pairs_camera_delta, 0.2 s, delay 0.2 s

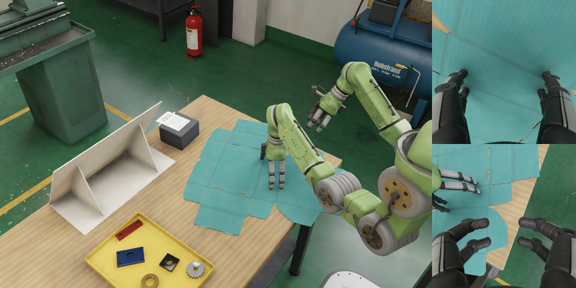R 358 -68 1429, -48 68 55, 28 -48 83, 44, tips 18 -30 131, 18 30 130, -18 30 130, -18 -30 130. L 203 97 1383, -1 74 68, 13 67 -73, 126, tips 18 75 147, 18 -72 147, -18 -74 147, -18 74 147. Base. Camera 1018, 0 -74 -67

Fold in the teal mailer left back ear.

R: position x=+0 y=+0 z=+1 grip=-1 thumb thumb_x=+0 thumb_y=+0 thumb_z=+0 index index_x=+0 index_y=+0 index_z=+0 middle middle_x=+0 middle_y=+0 middle_z=+0 ring ring_x=+0 ring_y=+0 ring_z=+0 | L: position x=+9 y=+2 z=+4 rotation rx=+0.0 ry=-4.1 rz=-4.4 thumb thumb_x=+2 thumb_y=-3 thumb_z=+0 index index_x=+0 index_y=-2 index_z=+0 middle middle_x=+0 middle_y=+3 middle_z=+1 ring ring_x=+0 ring_y=-2 ring_z=+1 | base forward=+0 left=+0 turn_left=+0.0
